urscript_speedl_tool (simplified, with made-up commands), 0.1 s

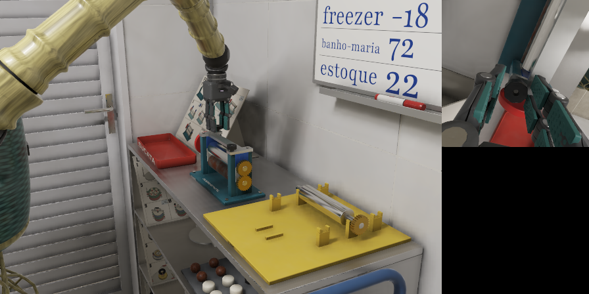R -17 369 1415, 0 100 0, -86 0 -51, 37. Base. Camera 546, -1 30 95, 100 2 0

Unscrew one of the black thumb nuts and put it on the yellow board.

speedl(in_tool([0.000, 0.000, 0.000, 0.01, -0.01, 0.11]), a=5)
rq_move(222)
set_base([0.000, 0.000, 0.00])
